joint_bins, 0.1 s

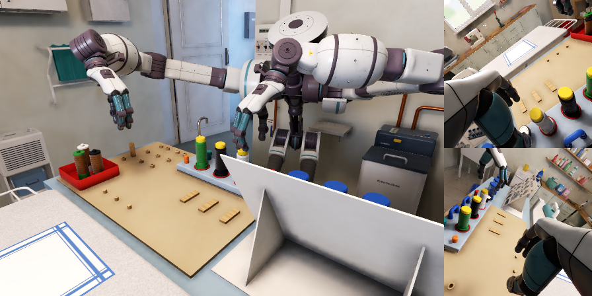R joints -28 118 78 77 126 -77 -47, 791 -435 231, 0 0 -100, 47 88 0, 55, tips 21 21 153, 30 96 155, 6 95 155. L joints 144 36 -89 112 77 -73 58, 719 -20 193, 0 0 -100, -92 38 0, 74, tips 21 -11 153, 30 -105 154, 6 -105 154. Torso joints 279. Base. Camera 1444 192 479, -85 -36 -38, -38 92 -2

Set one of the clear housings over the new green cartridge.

128 128 128 128 128 128 128 117 128 128 128 128 128 128 128 128 128 128 134 128 129 128 128 124 159 128 128 128 128 128 128 128 128 128 127 128 128 128
